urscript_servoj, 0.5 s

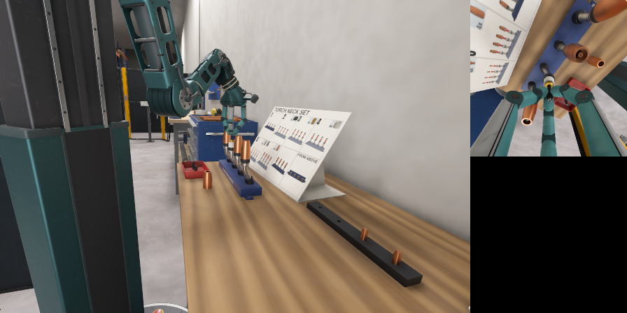R joints -88 13 112 -28 -95 -142, 144 390 173, 0 0 -100, -76 -65 0, 7, tips 0 -10 152, 11 7 152, -10 6 153. Torso joints 813. Base. Camera 415 -341 283, -32 91 -26, 94 34 4
servoj([-1.5415, 0.2195, 1.9601, -0.4964, -1.6513, -2.4859])
rq_move(243)
set_thumb([0.000, -0.010, 0.152])
set_index([0.011, 0.007, 0.152])
set_middle([-0.010, 0.006, 0.153])
set_torso([0.813])
set_base([0.000, 0.000, 0.0000])

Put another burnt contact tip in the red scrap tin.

servoj([-1.6527, 0.1860, 2.0126, -0.5492, -1.7077, -2.4223])
rq_move(255)
set_thumb([0.000, 0.000, 0.148])
set_index([0.000, 0.000, 0.146])
set_middle([0.003, -0.002, 0.145])
